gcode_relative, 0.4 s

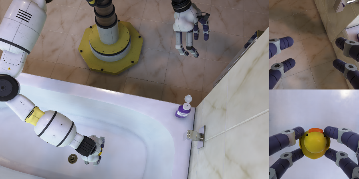R 672 -689 194, -3 2 -100, -58 81 3, 44, tips 30 -34 234, 29 35 234, -29 37 234, -29 -38 234. L 715 77 710, 51 13 -85, 25 -97 0, 96, tips 29 61 235, 29 -60 235, -29 -60 235, -29 61 235. Camera 963 -603 1647, -28 26 -92, 69 73 0

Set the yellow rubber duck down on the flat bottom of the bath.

T1 G91 G1 X8.2 Y-6.2 Z-67.8 A0.2 B-0.4 C-0.5 S28.8
T2 G91 G1 X0.0 Y0.0 Z0.0 A0.0 B0.0 C0.0 S96.1
